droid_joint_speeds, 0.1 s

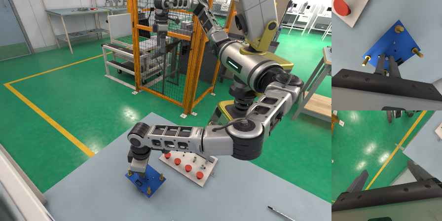R joints -19 126 36 105 -55 92 -148, 377 -317 359, 0 0 -100, 0 100 0, 110. L joints 85 36 -103 68 -88 74 -167, 546 254 63, 0 0 -100, 31 95 0, 12. Torso joints 474. Base. Camera 565 616 647, -20 -76 -61, -98 21 6

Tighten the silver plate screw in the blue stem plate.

[0.00, 0.00, 0.00, 0.00, 0.00, 0.00, 0.00, 0.00, 0.02, -0.01, 0.01, -0.01, 0.03, 0.06, 0.33, 0.89, 0.000, 0.000, 0.000, 0.00]
